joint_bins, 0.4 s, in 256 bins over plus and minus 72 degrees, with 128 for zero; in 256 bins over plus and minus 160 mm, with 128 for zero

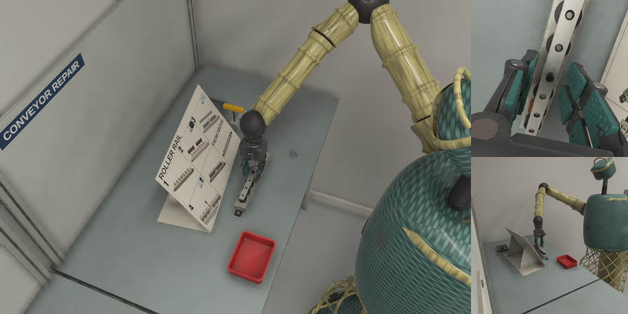R joints 122 29 46 118 106 55 -30, 626 -79 939, -1 0 -100, 97 22 -1, 36. Torso joints 665. Base. Camera 141 669 2128, 37 -50 -78, -82 -58 -2

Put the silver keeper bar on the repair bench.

127 127 127 128 127 127 129 82 128 128 128 128
